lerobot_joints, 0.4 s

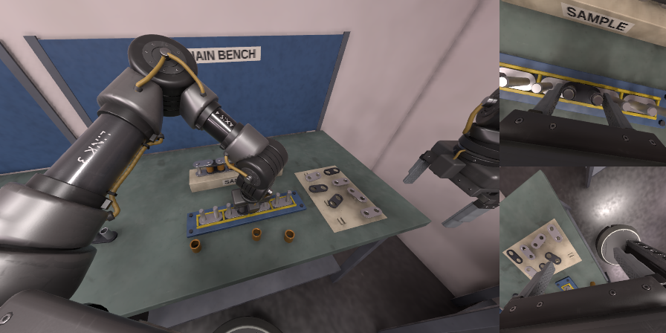R joints 143 42 -129 117 -73 33 -123, 448 -332 231, 0 0 -100, -98 -18 0, 110. L joints 114 0 -121 119 -69 -6 51, 476 95 51, 33 17 -93, 45 -89 0, 73. Torso joints 679. Base. Camera 133 17 534, 74 15 -66, 20 -98 0
{"right_j1.pos": 143.4, "right_j2.pos": 41.9, "right_j3.pos": -129.1, "right_j4.pos": 117.1, "right_j5.pos": -73.4, "right_j6.pos": 33.4, "right_j7.pos": -123.5, "right_grip.pos": 100, "left_j1.pos": 114.2, "left_j2.pos": -0.4, "left_j3.pos": -120.8, "left_j4.pos": 118.7, "left_j5.pos": -69.0, "left_j6.pos": -5.7, "left_j7.pos": 51.2, "left_grip.pos": 66, "t1.pos": 679.4, "forward.pos": 0.0, "left.pos": 0.0, "turn_left.pos": 0.0}

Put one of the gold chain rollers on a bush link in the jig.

{"right_j1.pos": 143.3, "right_j2.pos": 42.0, "right_j3.pos": -129.1, "right_j4.pos": 117.2, "right_j5.pos": -73.3, "right_j6.pos": 33.2, "right_j7.pos": -123.4, "right_grip.pos": 100, "left_j1.pos": 116.6, "left_j2.pos": -0.1, "left_j3.pos": -120.3, "left_j4.pos": 119.6, "left_j5.pos": -68.5, "left_j6.pos": -3.8, "left_j7.pos": 51.5, "left_grip.pos": 66, "t1.pos": 680.7, "forward.pos": 0.0, "left.pos": 0.0, "turn_left.pos": 0.0}
